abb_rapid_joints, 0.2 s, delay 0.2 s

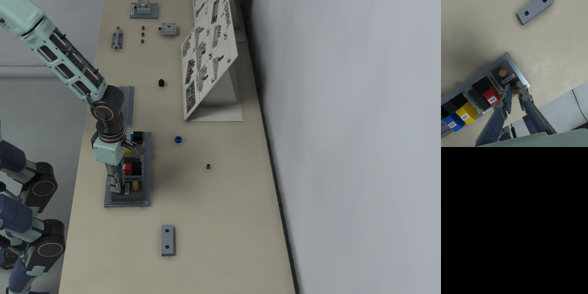R joints 56 34 19 111 -18 38 6, 376 -304 66, 0 0 -100, -54 -84 0, 14. Torso joints 330. Camera 274 -1237 1157, 27 65 -71, 94 -32 7
MoveAbsJ [56.5,34.5,18.8,110.6,-17.5,37.6,6.1], vmax, fine, tool0;
g_MoveTo 14.3;
Set_torso [330.0];

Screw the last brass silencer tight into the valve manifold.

MoveAbsJ [46.5,33.5,6.6,110.6,-6.9,36.3,45.7], vmax, fine, tool0;
g_MoveTo 0.0;
